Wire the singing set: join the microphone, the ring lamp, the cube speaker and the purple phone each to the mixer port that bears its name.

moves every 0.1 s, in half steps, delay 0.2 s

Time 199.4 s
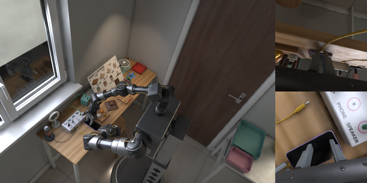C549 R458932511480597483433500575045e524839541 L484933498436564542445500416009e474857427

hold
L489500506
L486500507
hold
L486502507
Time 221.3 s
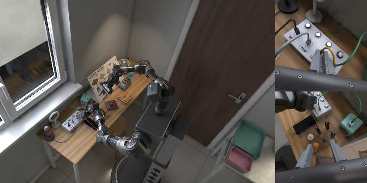C549 R480890553459584466437501578045e566822595 L432918514435576501502500600009e497870445

L500504500
hold
L500502500
L500502500
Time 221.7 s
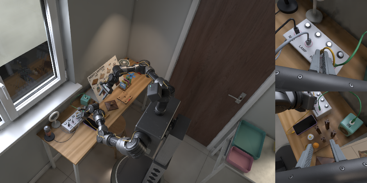C549 R480890553459584466437501578045e566822595 L432919514435576501502500600009e498870445

hold
L500504500
L500504500
L500504500
L500506500
hold
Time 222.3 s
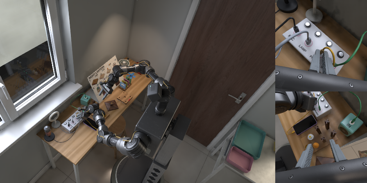C549 R480890553459584466437501578045e566822595 L432919514435576501502500600009e498870445

L498506500
L500500500
hold
hold
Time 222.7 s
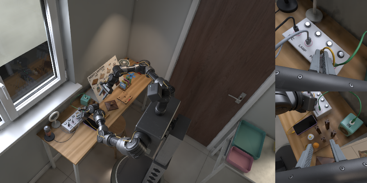C549 R480889553458584466437501578045e566822595 L432920514435576501502500600009e498870445

hold
hold
hold
L498500500
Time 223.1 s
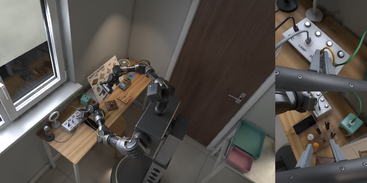C549 R480890553459584466437501578045e566822595 L432920514436576501502500600009e498870445

hold
L498502500
L498504500
L498506500
hold
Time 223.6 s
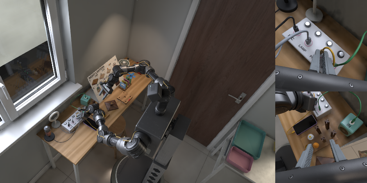C549 R480889553458584466437501578045e566822595 L432920514436576501502500600009e498870445

L498506500
L498508500
hold
L500508500
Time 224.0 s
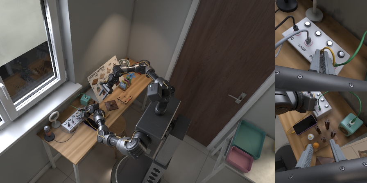C549 R480890553458584466437501578045e566822595 L432920514436576501502500600009e498870445

hold
L498510500
L498510500
L498512500
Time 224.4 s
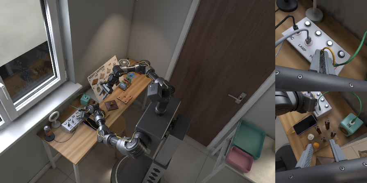C549 R480889553458584466437501578045e566822595 L432921514435576501502500600009e499870446

hold
L498514500
L498514500
L498516498
